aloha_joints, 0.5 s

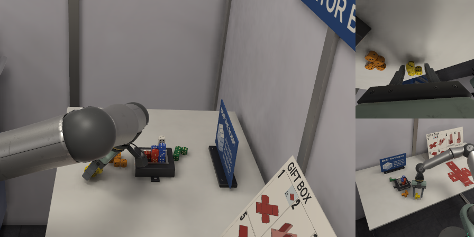R joints 87 64 69 106 -35 59 -87, 448 -217 29, 9 49 -87, -98 17 0, 52. Torso joints 521. Base. Camera -645 -651 843, 86 17 -48, 24 -97 9
[1.513, 1.122, 1.204, 1.844, -0.612, 1.023, -1.518, 0.47, 0.521, 0.000, 0.000, 0.000]

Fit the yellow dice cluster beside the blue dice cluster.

[1.539, 1.058, 1.255, 1.820, -0.601, 1.095, -1.509, 0.47, 0.522, 0.000, 0.000, 0.000]
